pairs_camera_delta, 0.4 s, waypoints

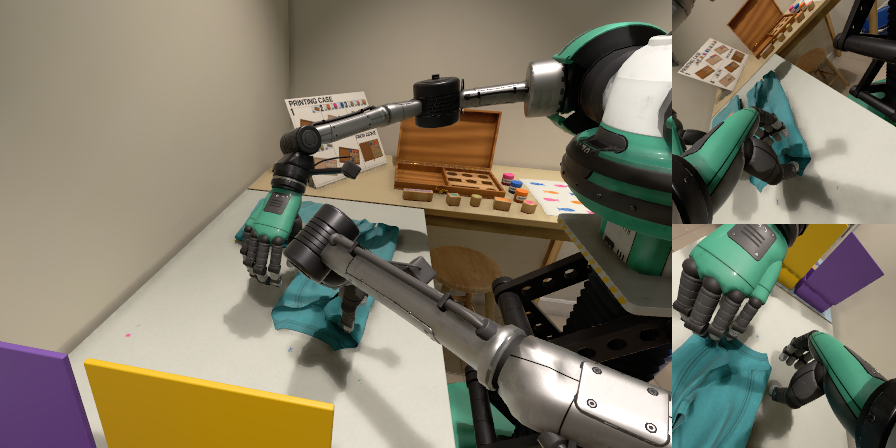R -93 79 600, -4 87 49, -36 44 -82, 42, tips 15 18 124, 21 75 125, 4 75 125, -12 76 122, -27 78 109. L 28 134 537, -2 84 54, -31 50 -81, 42, tips 15 -18 124, 21 -75 125, 4 -75 125, -13 -76 121, -27 -78 109. Base. Camera 438, 5 -88 -47

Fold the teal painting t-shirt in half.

R: position x=-9 y=+37 z=-11 rotation rx=+3.3 ry=-1.7 rz=-2.0 grip=+1 thumb thumb_x=+0 thumb_y=+0 thumb_z=+0 index index_x=+0 index_y=+0 index_z=+0 middle middle_x=+0 middle_y=+0 middle_z=+0 ring ring_x=+0 ring_y=+0 ring_z=+0 little little_x=+0 little_y=+0 little_z=+0 | L: position x=-1 y=+24 z=+16 grip=-1 thumb thumb_x=+0 thumb_y=+0 thumb_z=+0 index index_x=+0 index_y=+0 index_z=+0 middle middle_x=+0 middle_y=+0 middle_z=+0 ring ring_x=+0 ring_y=+0 ring_z=+0 little little_x=+0 little_y=+0 little_z=+0 | base forward=+0 left=+0 turn_left=+0.0
